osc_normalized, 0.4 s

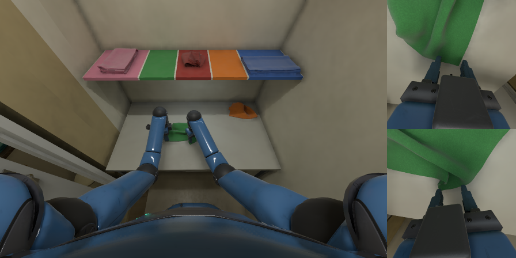R 551 -3 861, 1 -1 -100, 49 -87 1, 46. L 580 183 856, 0 0 -100, -99 -11 0, 49. Base. Head 0 54. Camera 104 1 1599, 58 0 -81, 0 -100 0

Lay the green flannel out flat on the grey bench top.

[0.014, 0.022, -0.125, 0.004, 0.014, 0.010, 0.01, 0.002, -0.002, -0.111, 0.000, 0.005, -0.077, -0.12, 0.000, 0.000, 0.000, 0.000, 0.000]
